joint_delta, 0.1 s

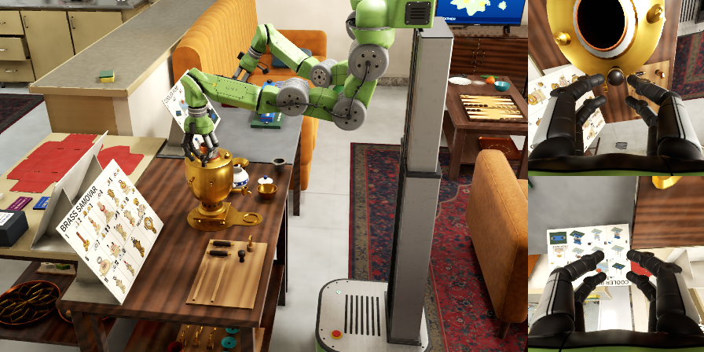R joints 29 -1 65 54 160 108 33, 630 -421 330, 52 -2 -85, 4 100 0, 30, tips 18 -23 147, 18 23 146, -18 23 147, -18 -23 146. L joints -1 16 74 13 45 -127 34, 628 190 297, 1 1 -100, -98 22 0, 31, tips 18 23 147, 18 -24 147, -18 -22 147, -18 23 147. Torso joints 822. Base. Camera 161 1730 1111, 14 -86 -49, -99 -15 -2

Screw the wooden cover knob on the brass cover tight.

R500501499499500499500501t500500500i500500500m500500500r500500500 L499486555436481529755499t500500500i500501500m500500500r500500500 B500500500
